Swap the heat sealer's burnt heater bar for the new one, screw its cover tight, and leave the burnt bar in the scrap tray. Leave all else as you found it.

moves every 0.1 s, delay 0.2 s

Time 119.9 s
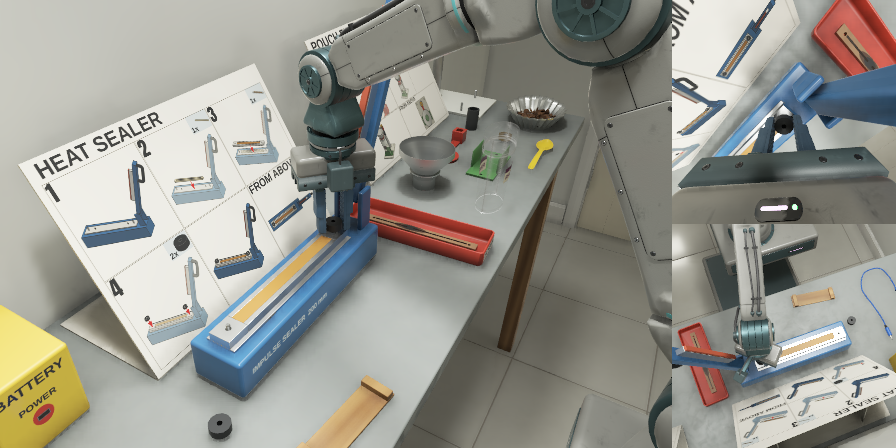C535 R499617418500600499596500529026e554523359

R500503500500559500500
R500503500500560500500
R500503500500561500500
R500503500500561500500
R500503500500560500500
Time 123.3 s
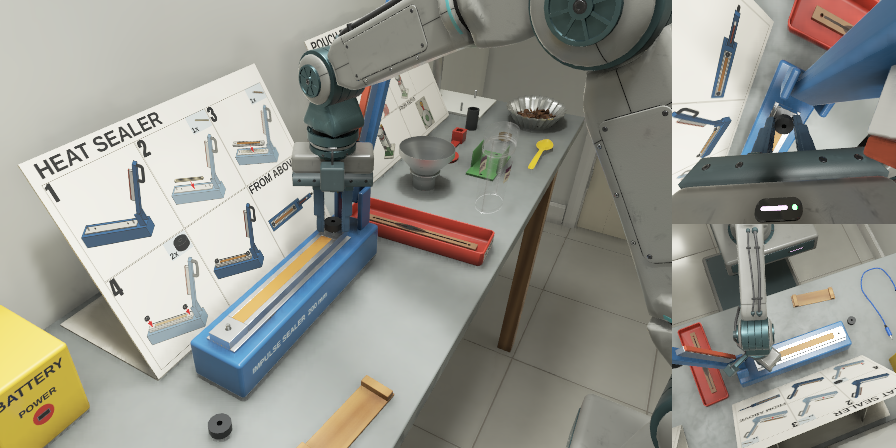C535 R499617418500600499599500488026e552523357

R500500499500560500500
R500500499500560500500
R500500499500556500500e494501494
R500500499500536500500
R500500499500511500514
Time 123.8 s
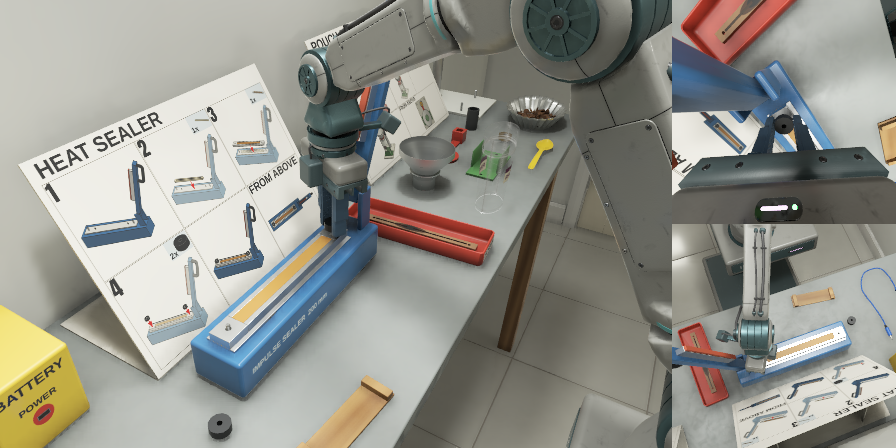C535 R499617418499600500540500408026e547523353

R500500499500480500509
R500500500500456500500
R501500501500443500500
R500500501500440500500
R500499500500440500500
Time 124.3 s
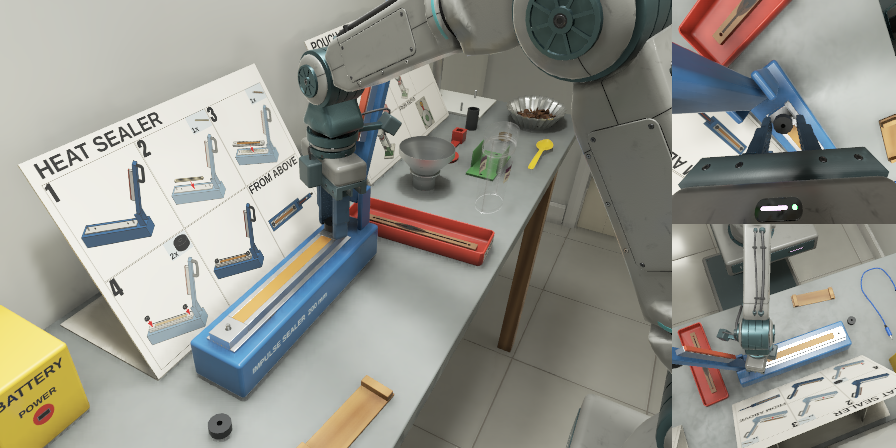C535 R499617418500600500555500417035e548523353

R500499500500440500500
R500500500500440500500
R500500500500444500500
R500500500500464500500
R500500500500489500481
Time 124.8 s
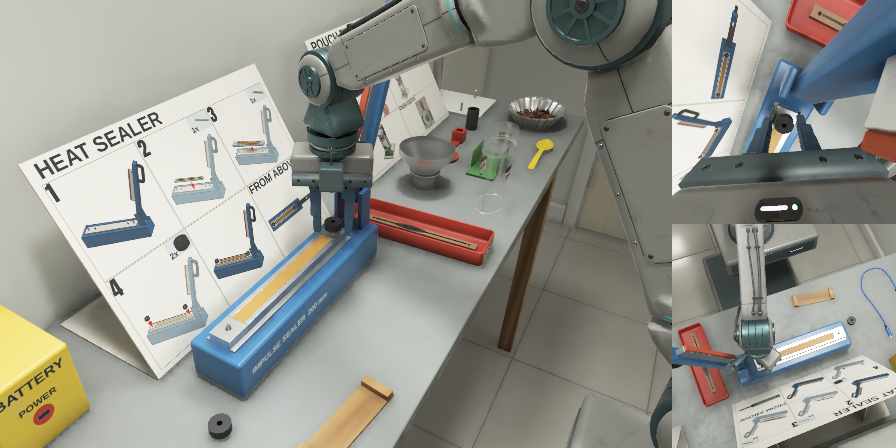C535 R499617418500600500600500506035e552523357

R500500500500520500500
R501500500500544500500
R500500500500557500500
R500500500500560500500
R500500501500560500500
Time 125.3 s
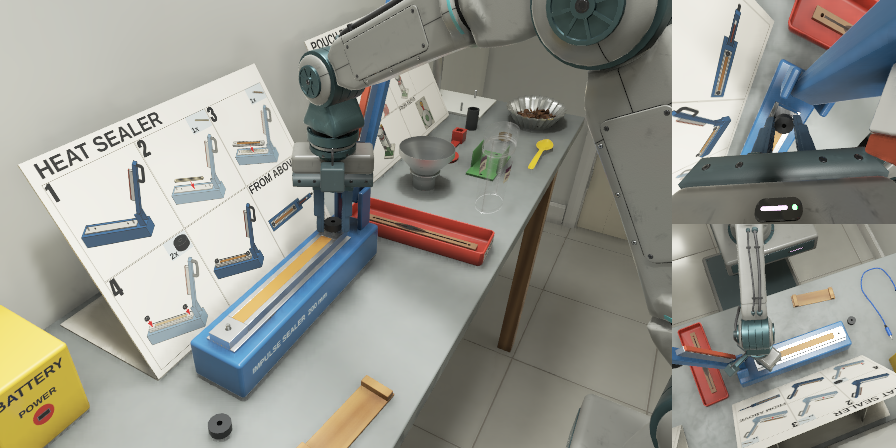C535 R499617418500600500599500489026e553523357

R500500501500560500500
R500500501500560500500
R500500501500556500500
R500500500500537500500
R500500500500512500515
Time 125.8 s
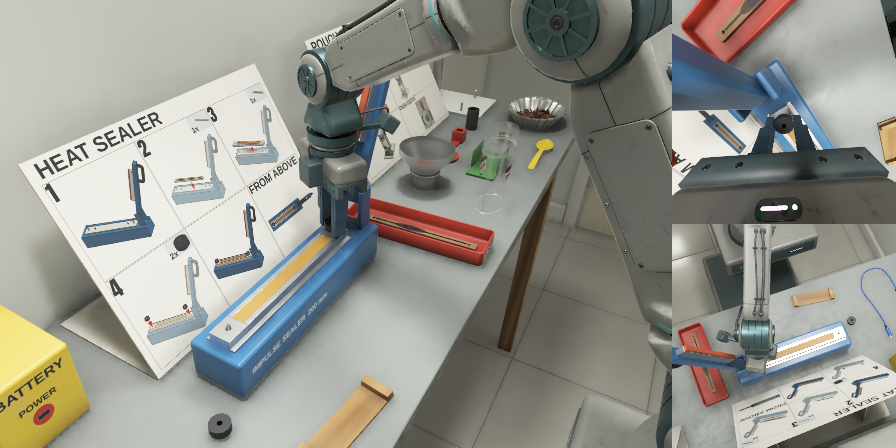C535 R499617418500600500540500408026e548524353

R500500500500480500509
R500500499500455500500
R501500499500442500500
R501500499500440500500
R500500500500440500500
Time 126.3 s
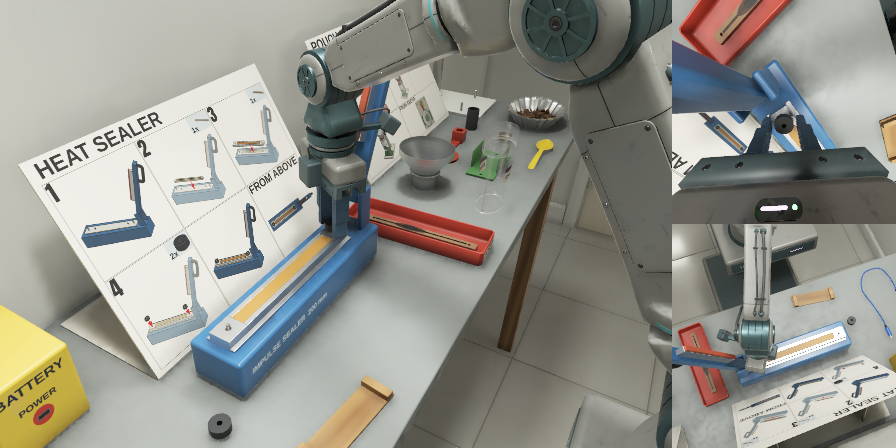C535 R499617418500600500556500417035e547524353

R500500500500440500500
R500500500500440500500
R500500500500444500500
R500500500500464500500
R500500500500485500500
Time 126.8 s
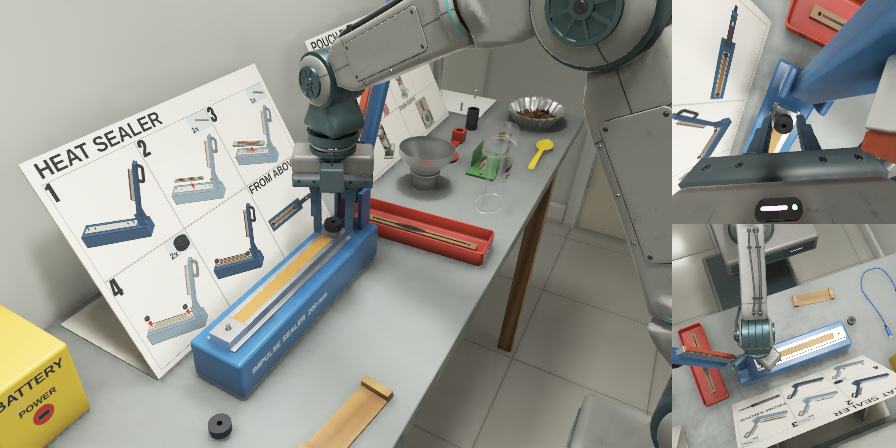C535 R499617418500600500600500507035e552523357

hold
hold
R500500500499524500481
R500500500499547500500e496500497
R500500500500559500500
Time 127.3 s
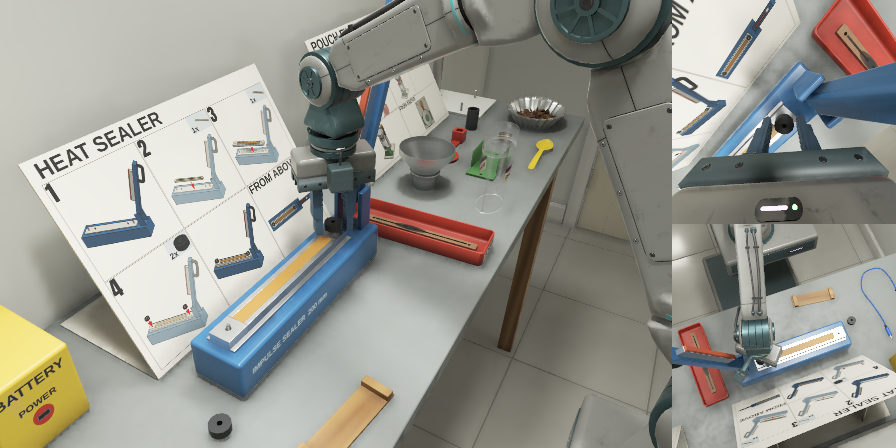C535 R499618418500600500596500527034e553523358

R500499501500559500500
R500499501500560500500
R500499501500560500500
R500499501500560500500
R500499500500556500500
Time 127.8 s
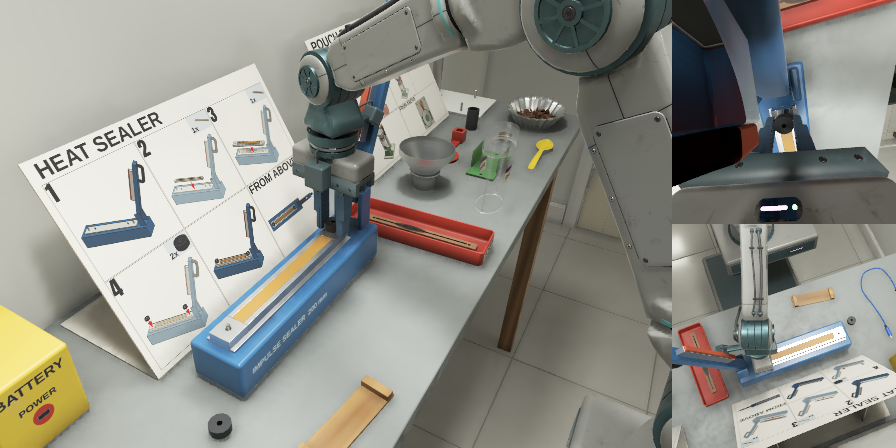C535 R499618418499600500574500432026e550523355

R500499500500537500500
R500499500500511500514
R500499500500480500509
R500499499500456500500
R500500499500443500500
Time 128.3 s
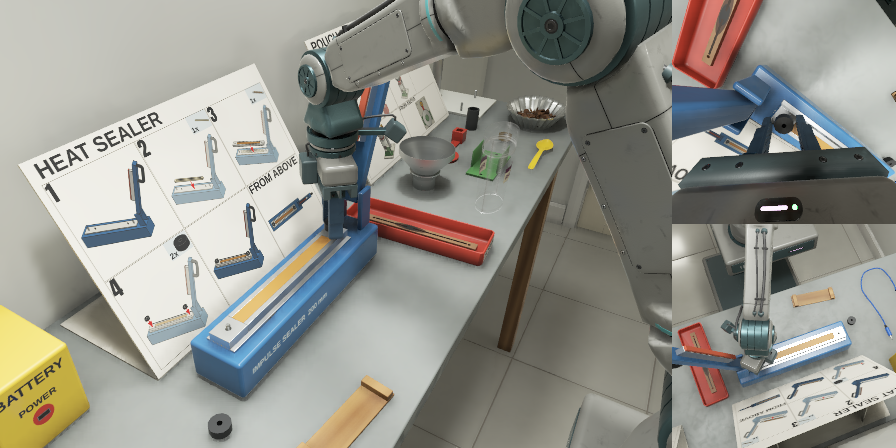C535 R499617418499600500523500403040e546524352

R501501500500440500500
R501501500500440500500
R500500500500440500500
R500499500500440500500
R500500501500444500500
